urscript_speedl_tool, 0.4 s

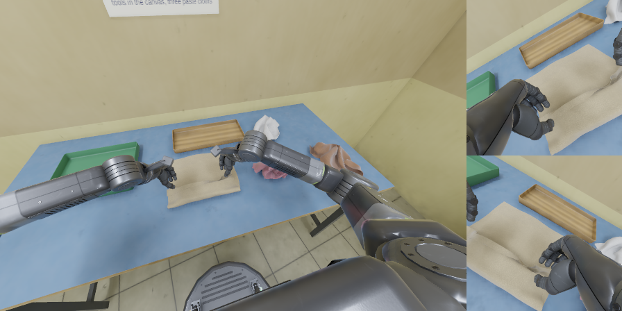R -30 511 382, -20 96 -17, -34 9 94, 22, tips 15 28 125, 21 65 126, 4 66 125, -12 65 122, -28 68 109. L -224 514 328, 26 97 -3, 21 -9 -97, 22, tips 15 -28 124, 21 -65 125, 4 -65 125, -13 -66 121, -27 -68 109. Base. Camera 600, 1 74 67, 100 -1 0

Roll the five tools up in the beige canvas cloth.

speedl(in_tool([0.001, -0.020, 0.001, 0.00, 0.00, 0.00]), a=5) # right
rq_move(196) # right
set_thumb([0.000, 0.000, 0.000]) # right
set_index([0.000, 0.000, 0.000]) # right
set_middle([0.000, 0.000, 0.000]) # right
set_ring([0.000, 0.000, 0.000]) # right
set_little([0.000, 0.000, 0.000]) # right
speedl(in_tool([0.001, 0.021, 0.002, 0.00, 0.00, 0.00]), a=5) # left
rq_move(196) # left
set_thumb([0.000, 0.000, 0.000]) # left
set_index([0.000, 0.000, 0.000]) # left
set_middle([0.000, 0.000, 0.000]) # left
set_ring([0.000, 0.000, 0.000]) # left
set_little([0.000, 0.000, 0.000]) # left
set_base([0.009, 0.000, 0.000])
